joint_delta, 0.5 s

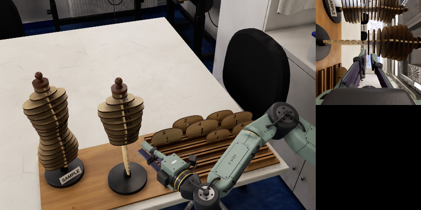R joints -61 111 -98 97 22 -100 10, 194 695 213, 58 82 0, 0 0 100, 12. Torso joints 617. Base. Camera -487 493 950, 76 18 -62, 23 -97 0

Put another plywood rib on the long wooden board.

R504489495457487544489497 B500500500
